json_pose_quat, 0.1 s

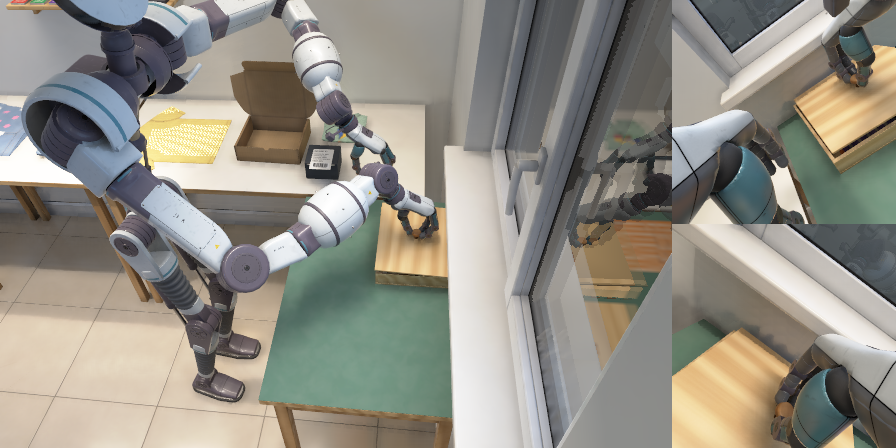R 752 113 100, 0 0 -100, 98 18 0, 16, tips 22 40 152, 30 76 154, 6 77 155. L 576 318 141, 0 0 -100, -100 -9 0, 60, tips 22 -18 153, 29 -98 154, 6 -98 154. Camera 837 -1026 1270, -20 68 -71, 97 23 -5
{"right": {"position": [0.752, 0.113, 0.100], "rotation": [0.000, 0.639, 0.769, -0.003], "gripper": 0.016, "thumb": [0.022, 0.040, 0.152], "index": [0.030, 0.076, 0.154], "middle": [0.006, 0.077, 0.155]}, "left": {"position": [0.576, 0.318, 0.141], "rotation": [0.001, -0.738, 0.675, -0.002], "gripper": 0.060, "thumb": [0.022, -0.018, 0.153], "index": [0.029, -0.098, 0.154], "middle": [0.006, -0.098, 0.154]}}

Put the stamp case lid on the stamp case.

{"right": {"position": [0.751, 0.121, 0.097], "rotation": [0.001, 0.639, 0.769, -0.001], "gripper": 0.002, "thumb": [0.025, 0.064, 0.144], "index": [0.030, 0.061, 0.149], "middle": [0.007, 0.066, 0.151]}, "left": {"position": [0.575, 0.318, 0.141]}}
